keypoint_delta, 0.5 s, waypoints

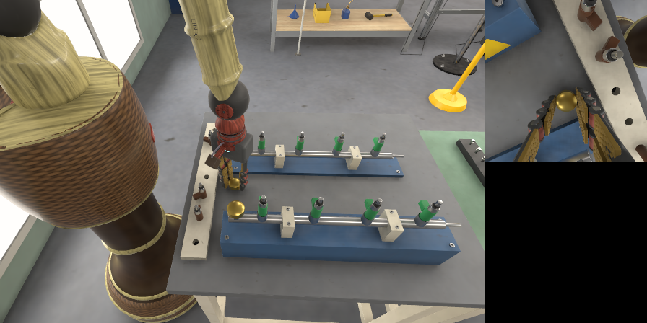R -35 601 437, 0 100 0, -89 0 46, 34. Base. Camera 631, -2 76 65, 100 2 0

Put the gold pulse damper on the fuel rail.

R502435508471501520528501480 B500500500
